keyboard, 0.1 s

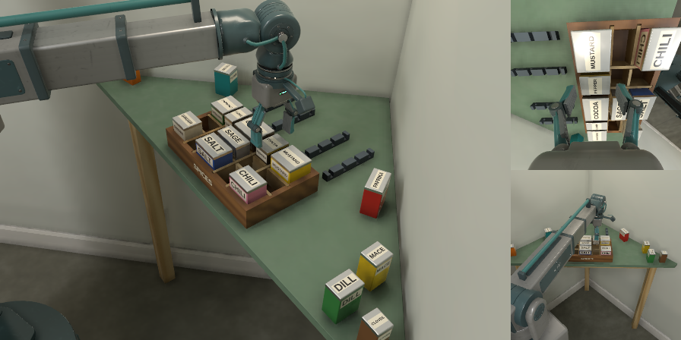R 36 606 793, 0 100 0, -81 0 -59, 66. Camera 711, 0 66 75, 100 0 0

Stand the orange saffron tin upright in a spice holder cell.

> a5 r3 w3 q1 l1 x11
